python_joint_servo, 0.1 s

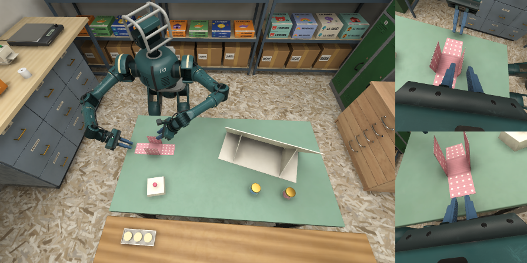R joints 74 37 -65 75 -64 73 -59, 558 -94 888, 0 77 -64, 100 0 0, 17. L joints 99 42 -89 84 -51 67 -51, 524 87 961, 1 -70 -71, -100 -1 0, 28. Torso joints 254. Base. Camera 1032 356 1805, -54 -6 -84, -6 100 -3
right.servo_j([1.294, 0.645, -1.127, 1.309, -1.124, 1.278, -1.023])
right.gripper.move(0.017)
left.servo_j([1.729, 0.731, -1.554, 1.475, -0.882, 1.170, -0.890])
left.gripper.move(0.028)
torso.move(0.254)
base.move(0.000, 0.000, 0.000)

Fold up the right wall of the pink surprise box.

right.servo_j([1.293, 0.636, -1.129, 1.293, -1.127, 1.281, -1.039])
right.gripper.move(0.023)
left.servo_j([1.726, 0.732, -1.553, 1.474, -0.880, 1.169, -0.894])
